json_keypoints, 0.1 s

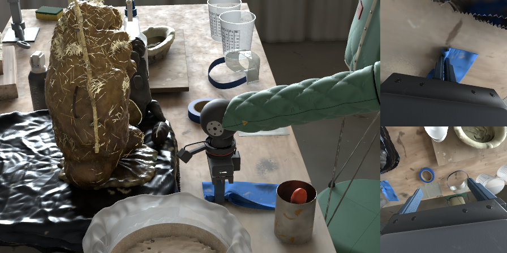R 703 81 352, 0 0 -100, 0 -100 0, 110. L 650 625 16, 0 -1 -100, 5 -100 1, 4. Camera 761 1794 911, -3 -86 -52, -100 5 -1
{"right": {"points": [703.2, 81.3, 471.7, 703.0, 146.0, 351.5, 702.9, 16.0, 351.8]}, "left": {"points": [650.7, 626.3, 135.9, 651.0, 612.7, 16.1, 649.9, 636.9, 15.8]}}

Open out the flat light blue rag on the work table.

{"right": {"points": [703.4, 80.8, 471.6, 703.0, 145.4, 351.4, 703.1, 15.4, 351.7]}, "left": {"points": [650.8, 626.3, 135.9, 651.6, 605.2, 16.1, 649.8, 644.4, 15.7]}}
